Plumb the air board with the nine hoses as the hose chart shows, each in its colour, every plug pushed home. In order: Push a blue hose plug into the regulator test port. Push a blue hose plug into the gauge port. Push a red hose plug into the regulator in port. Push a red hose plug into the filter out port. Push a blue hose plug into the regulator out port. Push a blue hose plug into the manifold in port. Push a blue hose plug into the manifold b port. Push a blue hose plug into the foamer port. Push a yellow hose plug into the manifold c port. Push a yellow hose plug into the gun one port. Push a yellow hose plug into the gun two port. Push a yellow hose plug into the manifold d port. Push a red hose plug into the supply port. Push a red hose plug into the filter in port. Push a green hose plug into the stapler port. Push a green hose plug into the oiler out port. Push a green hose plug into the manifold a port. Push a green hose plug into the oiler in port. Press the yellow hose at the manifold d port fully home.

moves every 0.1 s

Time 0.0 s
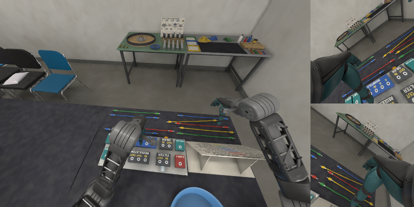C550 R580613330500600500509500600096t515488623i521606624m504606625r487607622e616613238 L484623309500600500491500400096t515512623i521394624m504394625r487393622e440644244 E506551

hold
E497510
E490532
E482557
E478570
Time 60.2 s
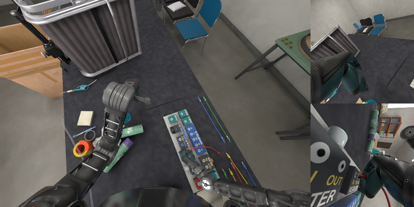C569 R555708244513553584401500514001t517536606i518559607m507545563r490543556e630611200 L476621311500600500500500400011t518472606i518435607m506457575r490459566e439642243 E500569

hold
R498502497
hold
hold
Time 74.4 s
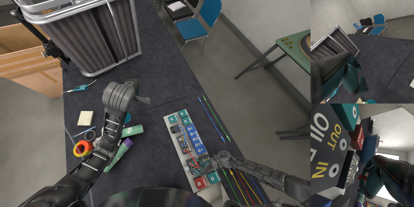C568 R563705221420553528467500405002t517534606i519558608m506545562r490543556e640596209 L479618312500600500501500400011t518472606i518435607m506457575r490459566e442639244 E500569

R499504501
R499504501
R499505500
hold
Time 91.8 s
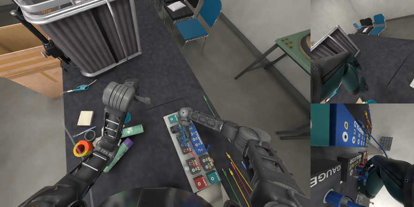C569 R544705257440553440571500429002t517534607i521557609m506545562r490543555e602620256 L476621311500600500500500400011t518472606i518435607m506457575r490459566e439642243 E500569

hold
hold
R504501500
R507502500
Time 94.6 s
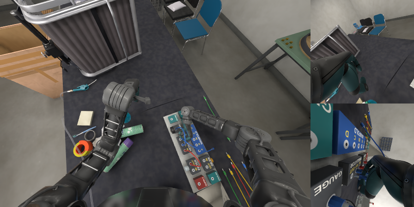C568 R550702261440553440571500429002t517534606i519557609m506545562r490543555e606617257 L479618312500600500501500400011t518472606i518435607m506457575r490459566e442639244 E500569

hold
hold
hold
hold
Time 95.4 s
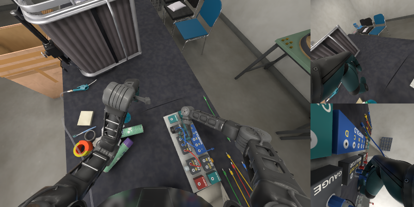C569 R546705259440553440571500429002t517534606i518557609m506545562r490543555e603620256 L476621311500600500500500400011t518472606i518435607m506457575r490459566e439642243 E500569

R497502491
R497504492
R499504495
R499504499
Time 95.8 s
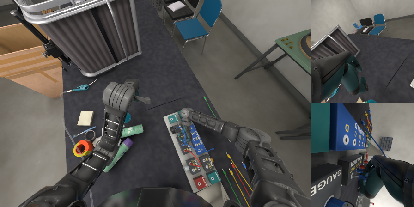C568 R549704258440553440571500429002t517534606i518557609m506545562r490543555e606618256 L479618312500600500501500400011t518472606i518435607m506457575r490459566e442639243 E500569

R500504500
R500504500
R500503501
R501502504
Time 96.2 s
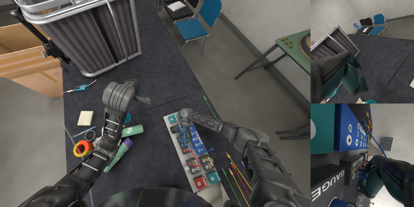C568 R549705258440553440571500430002t517534606i518557609m506545562r490543555e605619256 L479618312500600500501500400011t518472606i518435607m506457575r490459566e442639243 E500569

R502502507
R502502506
R500503504
Rt502511494i503487492m500500501r500500501
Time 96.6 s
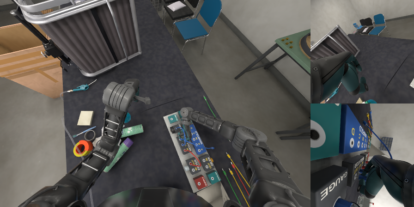C569 R549706260440553440571500430002t517534607i518557609m506545562r490543555e603619257 L479618312500600500501500400011t518472606i518435607m506457575r490459566e442639244 E500569

Rt501513493i503485491
Rt502514492i504484490
Rt502516491i504482488
Rt502518490i504481487
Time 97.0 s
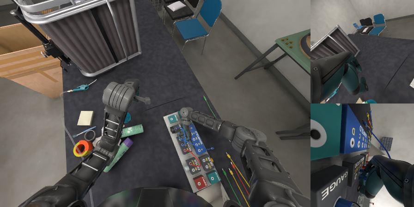C569 R549706260440553440571500430002t517534606i518557609m506545563r490543556e603619257 L479618312500600500501500400011t518472606i518435607m506457575r490459566e442639244 E500569

Rt502519489i504480486
hold
Ri504480486
R500502502
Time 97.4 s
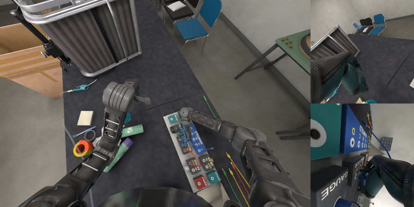C569 R549706260440553440571500430002t517534606i519557609m506545563r490543556e603619257 L479618312500600500501500400011t518472606i518435607m506457575r490459566e442639244 E500569

R500503502
R501507501
R501510501
R501510501
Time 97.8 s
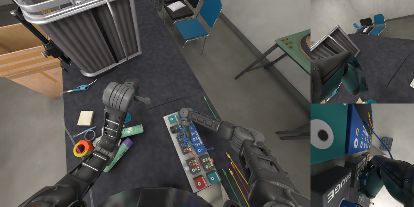C569 R546711259440552440571500429002t516534606i518557609m506545563r490543556e599623256 L476621311500600500500500400011t518472606i518435607m506457575r490459566e439642243 E500569

R501510500
hold
hold
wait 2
R500501501
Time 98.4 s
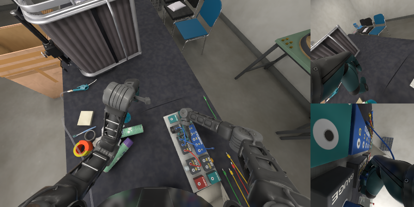C569 R546712259440553440571500429002t515534606i518557609m506545563r490543556e598624256 L476621311500600500500500400011t518472606i518435607m506457575r490459566e439642243 E500569

R499498501
R499498502
hold
R499499502
hold
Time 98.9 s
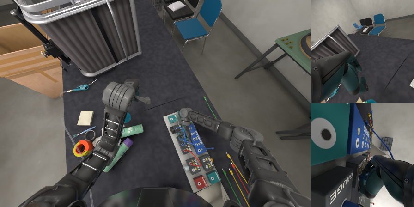C569 R549709260440553440571500429002t517534606i519557609m506545563r490543556e601621257 L479618312500600500501500400011t518472606i518435607m506457575r490459566e442639244 E500569

Rt503518489i504480487
Rt502513493i503486491m500499502r500499502
Rt501503497i500499496m500498507r500497506
Rt500495501i499508499m500498509r500499507
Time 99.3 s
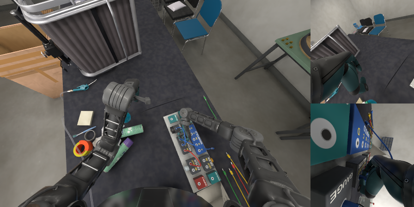C569 R549709260440553440571500429002t517534606i518559608m506543567r490541559e601621257 L479618312500600500501500400011t518472606i518435607m506457575r490459566e442639244 E500569

Rt500494501i499509499m500500505r500500507
Rt500493502i499508499m500500502r500499508
Rt500497500i500504500m500500502r500499507
Ri500501500m500500504
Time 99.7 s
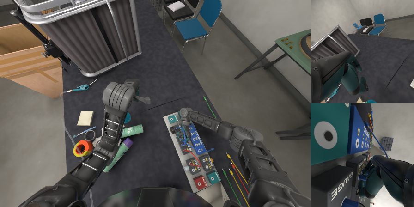C569 R546711259440553440571500429013t517527607i517567607m506543572r490540567e598623256 L476621311500600500500500400011t518472606i518435607m506457575r490459566e439642243 E500569

Rt500501499i500499500
hold
Ri500499500
hold
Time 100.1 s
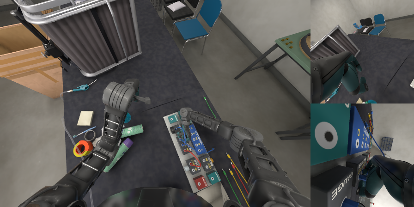C569 R546711259440553440571500429011t517528607i517566608m506543574r490540568e598623256 L476621311500600500500500400011t518472606i518435607m506457575r490459566e439642243 E500569

Rr499500500
hold
R500500499
R504497503
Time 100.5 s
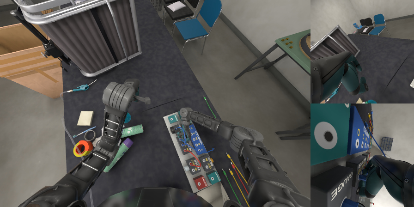C569 R546711259440553440571500429011t517528607i517566608m506543574r489540567e598623256 L476621311500600500500500400011t518472606i518435607m506457575r490459566e439642243 E500569

R509493509r501500500
R516488517501501499500r501500499
R523485524502502498500e511485507
R531483530506504494500
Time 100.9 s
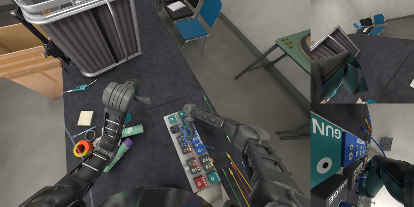C569 R553706267440555442569500428011t517529607i517566608m506543574r490540567e601620257 L476621311500600500500500400011t518472606i518435607m506457575r490459566e439642243 E500569

R537484534510506489500
R540486530513507485500
R540489522515508482500
R538492514516508480500
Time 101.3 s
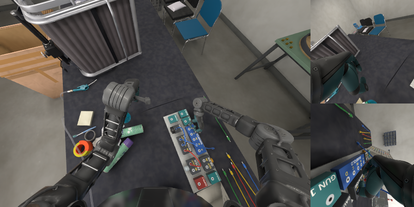C569 R569702279450577461561500421011t517528607i517566608m506543574r490540567e611610257 L476621311500600500500500400011t518472606i518435607m506457575r490459566e439642243 E500569

R535494508515508480500
R525496503510506485500
R514498499505504492500
R507500498502502496500
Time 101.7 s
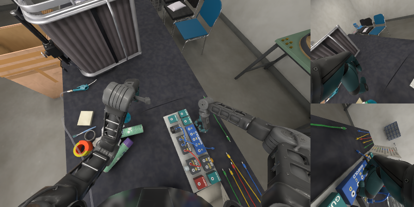C569 R579701280462589475555500417011t517528607i517566608m506543574r490540567e619605252 L476621311500600500500500400011t518472606i518435607m506457575r490459566e439642243 E500569

R504501497502501497500e504503492
R504501497502501497500e503511486
R506500496502502497500e503516480
R503500499502500498500e498525476
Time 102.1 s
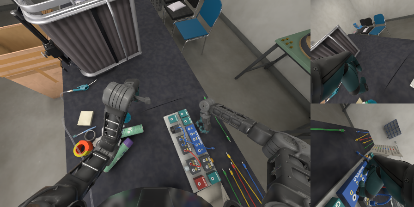C568 R585698281466591478554500416011t517528607i517566608m506543574r490540567e624605249 L479618312500600500501500400011t518472606i518435607m506457575r490459566e442639244 E500569

R500500501503499498500e491535470
R504501498502501497500e486541463
R513500494502504495500e490530466
R515500493502504495500e497514478
